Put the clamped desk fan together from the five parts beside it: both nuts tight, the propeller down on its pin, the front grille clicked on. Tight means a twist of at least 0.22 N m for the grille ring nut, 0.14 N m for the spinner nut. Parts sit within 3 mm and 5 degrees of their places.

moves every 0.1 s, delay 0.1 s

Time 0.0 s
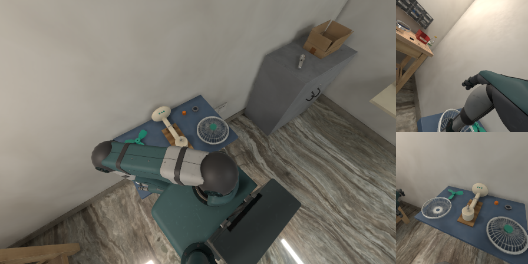C560 R439721296454588507415453523096t515488623i521606624m504606625e427625303

hold
B504500494
B513500480
B526499462
B536498447
R498501504 B541498440
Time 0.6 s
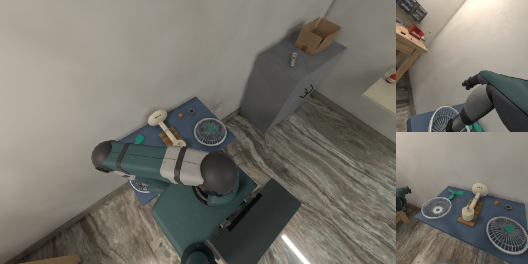C560 R439721296454588508415453523096t515488623i521606624m504606625e427625303

B540498441
B534498449
B525499463
B512500483
R501499498
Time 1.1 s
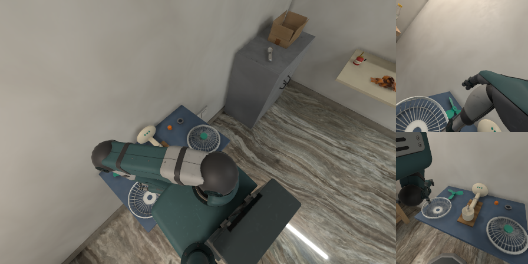C560 R439721295454589507414454523096t515488623i521606624m504606625e428625301

R502499497
hold
hold
hold
hold
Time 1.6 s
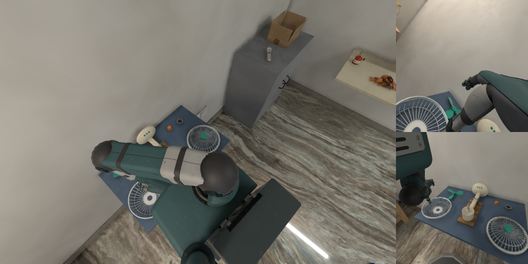C560 R439721296454588507415454523096t515488623i521606624m504606625e428625302

hold
hold
hold
R500501500
R500506500e500506500
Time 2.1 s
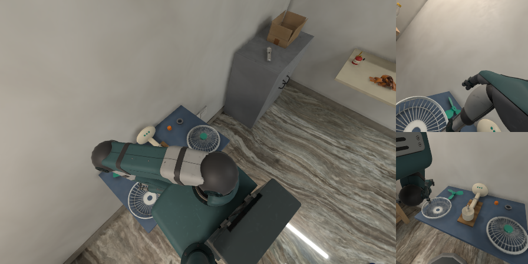C560 R439721296454588507415454523096t515488623i521606624m504606625e427625302

R500512500e500512500
R500513500e500514500
R500508500
hold
hold
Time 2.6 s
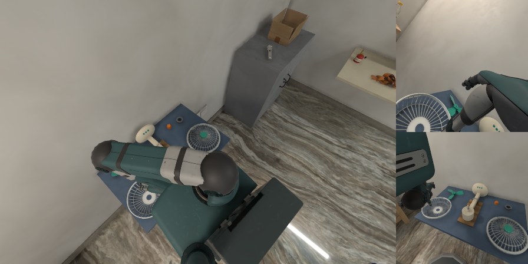C560 R439721296454588507415453523096t515488623i521606624m504606625e427625303

hold
R499502500
R495508501500500499500
R490516502500500497500
R482520503499499492500
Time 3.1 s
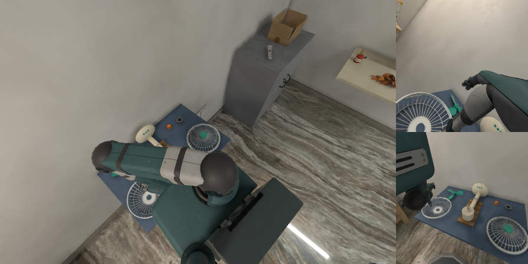C560 R436726296457590507413457523096t515488623i521606624m504606625e427625303

R475520503498499487500t500505501i500495501m500494500
R470517504497499484500t500511501i500488501m500488500
R466515505497499482500t500512501i500486501m500488500
R465512505497498481500t500513500i500489500m500488500
R466511505497498481500t500512500i500489500m500488500
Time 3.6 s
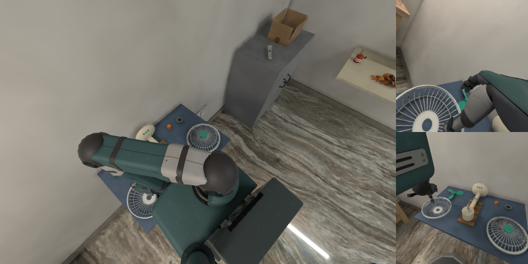C560 R421735298482598502404482522076t515501624i521591626m504593625e426606301

R466512505497498481500t500512500i500489500m500488500
R465514505497498481500t500513500i500489500m500488500
R465516505497498481500t500511500i500489500m500488500
R465518505497499482500t500510500i500489500m500488500
R467520504497499484500t500508500i500494500m500495500
